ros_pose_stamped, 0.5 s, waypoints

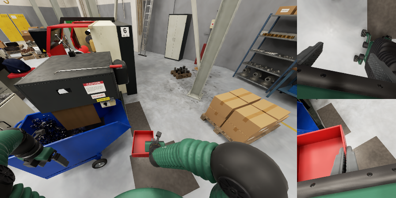R 452 -28 234, 67 1 -74, 0 -100 -1, 4. L 291 500 297, 0 0 -100, 0 -100 0, 110. Base. Head 0 40. Camera 110 10 894, 77 -1 -64, 0 -100 1
right_pose: {position: {x: 0.4519, y: -0.0278, z: 0.2336}, orientation: {x: -0.933, y: 0.000, z: -0.361, w: 0.005}}
right_gripper: {position: 0.0036}
left_pose: {position: {x: 0.2914, y: 0.4997, z: 0.2975}, orientation: {x: 1.000, y: 0.000, z: 0.000, w: 0.000}}
left_gripper: {position: 0.1100}
base: {forward: 0.0000, left: 0.0000, turn_left: 0.000}
head: {pan: -0.002, tilt: 0.700}

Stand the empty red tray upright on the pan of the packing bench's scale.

right_pose: {position: {x: 0.4512, y: -0.0335, z: 0.2339}, orientation: {x: -0.933, y: 0.002, z: -0.361, w: 0.009}}
right_gripper: {position: 0.0000}
left_pose: {position: {x: 0.2907, y: 0.4938, z: 0.3001}, orientation: {x: 1.000, y: 0.000, z: 0.000, w: -0.001}}
base: {forward: -0.0774, left: -0.1256, turn_left: -0.129}
head: {pan: -0.003, tilt: 0.700}
